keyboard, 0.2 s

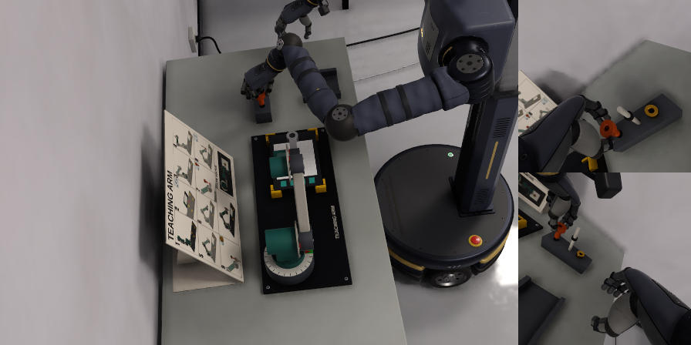R -58 1494 1573, 0 100 -1, -100 0 -7, 52, tips 15 13 124, 21 80 126, 4 80 125, -12 81 122, -28 82 109. L -174 1518 1367, 0 100 0, 100 0 7, 26, tips 15 -27 124, 24 -69 126, 6 -69 125, -10 -41 58, -22 -41 52. Base. Camera 1625, -9 81 57, 99 12 0

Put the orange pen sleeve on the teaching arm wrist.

R> x1 L> r5 s3 q1 x15 index 0 0 1 ring -1 -1 -1
